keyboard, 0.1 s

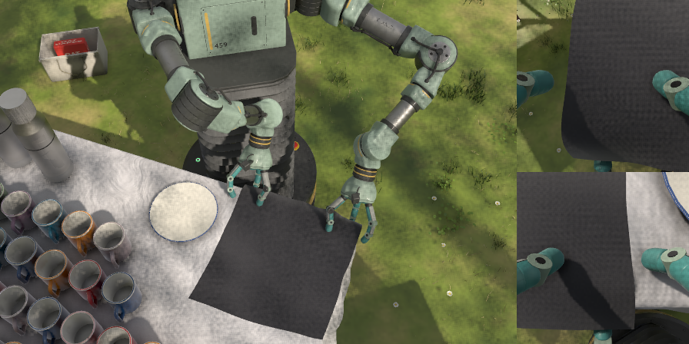R -88 1273 777, -22 79 -57, -66 30 68, 75, tips 0 -45 146, 39 23 147, -40 23 146. L 183 1279 663, -25 74 -62, -94 -34 -3, 93, tips 0 55 146, 47 -27 147, -48 -27 147. Camera 1278, -4 83 56, 100 5 0

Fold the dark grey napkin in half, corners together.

R> r1 x2 thumb 0 2 0 index -1 -1 0 middle 2 -1 0 L> w1 x1 thumb 0 -1 0
